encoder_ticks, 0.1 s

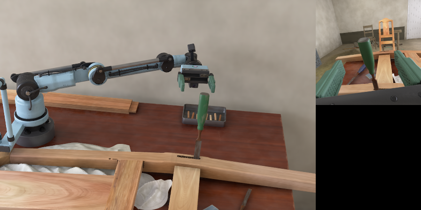R joints -20 84 84 -92 100 -94, 600 -11 1068, 17 -98 3, -98 -17 6, 92. Camera 628 -1559 1947, -9 85 -53, 99 12 2
1826,3003,3008,1002,3180,983,92

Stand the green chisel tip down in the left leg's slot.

1820,3009,3004,1001,3185,983,92
